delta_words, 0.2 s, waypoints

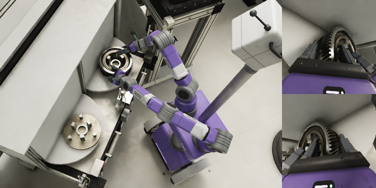R 27 1444 1041, -84 54 -2, 29 50 82, 68. L -37 1448 871, -59 46 66, 36 -57 73, 71. Camera 2221, 11 89 44, 99 -12 0

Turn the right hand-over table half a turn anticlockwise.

R right 0 tipaway 0 open 3 L up 1 tipaway 0
